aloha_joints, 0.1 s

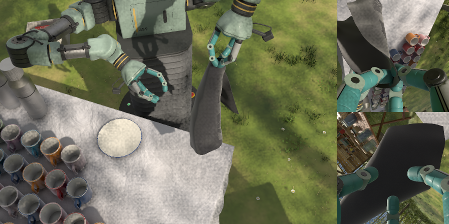R joints 107 45 -97 139 -151 58 121, 479 -31 327, 63 62 -47, -78 50 -38, 45, tips 0 -30 147, 27 15 147, -27 16 147. L joints 143 21 -125 52 -64 104 3, 575 147 560, 28 -38 -88, 95 20 22, 0, tips 0 6 144, -1 -8 143, -8 1 144. Torso joints 277. Camera 1193 -54 1278, -56 4 -83, 15 99 -5
[2.495, 0.358, -2.185, 0.909, -1.126, 1.817, 0.056, 0.00, 0.000, 0.006, 0.144, -0.001, -0.008, 0.143, -0.008, 0.001, 0.144, 1.872, 0.792, -1.692, 2.419, -2.641, 1.019, 2.118, 0.32, 0.000, -0.030, 0.147, 0.027, 0.015, 0.147, -0.027, 0.016, 0.147, 0.277]

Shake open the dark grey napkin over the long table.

[2.495, 0.379, -2.173, 0.940, -1.109, 1.769, 0.285, 0.21, 0.000, -0.015, 0.129, -0.023, 0.013, 0.118, 0.023, 0.013, 0.119, 1.873, 0.792, -1.692, 2.419, -2.641, 1.019, 2.118, 0.32, 0.000, -0.030, 0.147, 0.027, 0.015, 0.147, -0.027, 0.016, 0.147, 0.277]
